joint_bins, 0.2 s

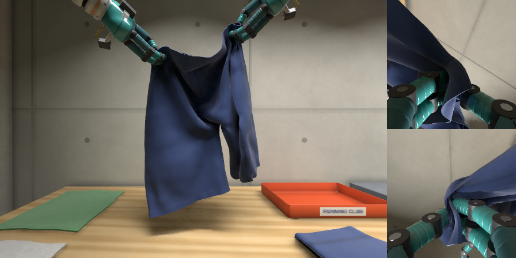R joints 110 68 -62 82 -77 47 19, 626 -126 595, 72 61 -33, -40 -3 -92, 0, tips 0 -8 146, 12 9 148, -12 5 147. L joints 122 72 -92 94 108 -26 -143, 616 98 520, 71 -62 -35, 53 13 84, 0, tips 0 7 146, 12 -4 148, -12 -5 147. Torso joints 485. Base. Head 0 0. Camera 199 0 314, 100 0 0, 0 -100 0

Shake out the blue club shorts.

121 124 136 116 144 137 90 0 128 128 128 128 128 128 128 128 128 126 124 139 113 136 109 94 0 128 128 128 128 128 128 128 128 128 128 128 128 128 128 128
